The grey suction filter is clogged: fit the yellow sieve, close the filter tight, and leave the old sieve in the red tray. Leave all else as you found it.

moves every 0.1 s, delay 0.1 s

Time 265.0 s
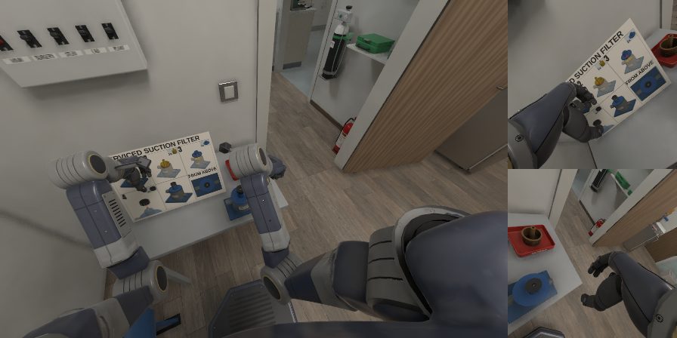C551 R510623340500600500559500581044t515517625i524576625m507576626r490540566l479539559e519625268 L409619335500600500525500403044t515482624i523424625m506423625r490459566l479461559e433624262

done
